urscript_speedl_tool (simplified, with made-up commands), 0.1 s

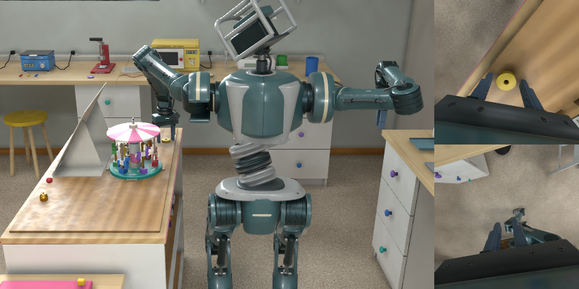R 613 657 1821, 0 100 0, 1 0 -100, 24. L -230 864 2185, -1 100 0, -88 -1 -47, 58. Base. Camera 887, 0 38 93, 100 0 0

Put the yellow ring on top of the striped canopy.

right: speedl(in_tool([0.000, 0.000, 0.000, 0.00, 0.00, 0.00]), a=5)
right: rq_move(200)
left: speedl(in_tool([0.008, -0.003, 0.003, 0.00, 0.00, 0.00]), a=5)
left: rq_move(190)
set_base([0.000, 0.000, 0.00])
